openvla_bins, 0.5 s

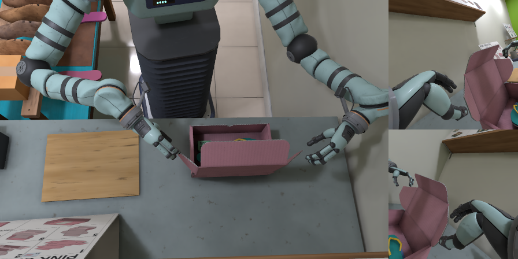R -59 44 810, 59 45 67, 39 57 -73, 43, tips 12 11 104, 18 68 105, 3 67 105. L 313 56 816, -67 41 62, 28 -63 73, 44, tips 13 -11 104, 18 -68 105, 4 -68 106. Base. Camera 981, 4 -34 -94

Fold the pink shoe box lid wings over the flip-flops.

136 167 117 179 131 125 138 128 128 128 128 128 128 128 128 128 127 148 124 161 126 131 140 128 128 128 128 128 128 128 128 128 128 128 128
